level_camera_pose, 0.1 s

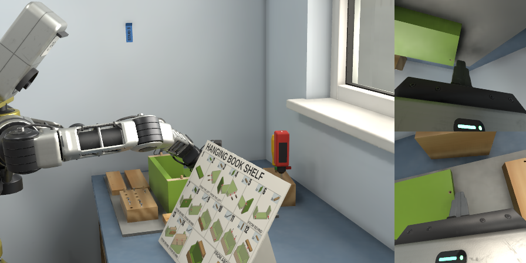R 73 569 1698, 64 74 20, 29 2 -96, 0. L -17 568 2018, 69 70 18, -26 1 97, 0. Base. Camera 613, -1 22 98, 100 3 0
R518642675564574520529502404000 L496642754569570518474501597000 B500500500

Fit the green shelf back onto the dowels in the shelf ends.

R518645676564574520529501404000 L496645754570570517475501597000
